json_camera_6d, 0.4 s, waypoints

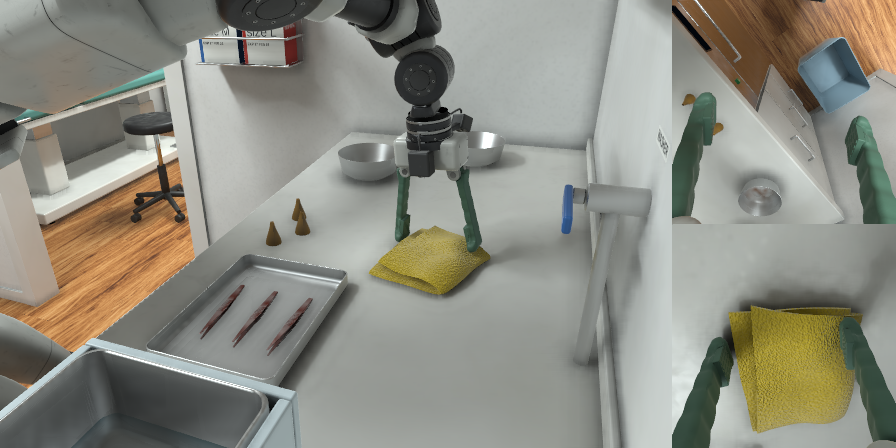R 158 19 847, 14 90 41, 84 11 -53, 104. L -314 -285 914, 3 90 44, -40 -39 83, 124. Camera 1318, -3 -90 -44
{"right": {"position": [0.158, 0.019, 0.847], "rotation": [0.526, -0.421, 0.739, 0.839, 0.113, -0.533], "gripper": 0.104}, "left": {"position": [-0.314, -0.285, 0.914], "rotation": [-0.917, 0.199, -0.346, -0.398, -0.389, 0.831], "gripper": 0.124}}

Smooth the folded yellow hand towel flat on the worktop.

{"right": {"position": [0.147, 0.017, 0.849], "rotation": [0.525, -0.423, 0.739, 0.836, 0.096, -0.540], "gripper": 0.093}, "left": {"position": [-0.315, -0.285, 0.914], "rotation": [-0.917, 0.200, -0.346, -0.398, -0.389, 0.831], "gripper": 0.124}}
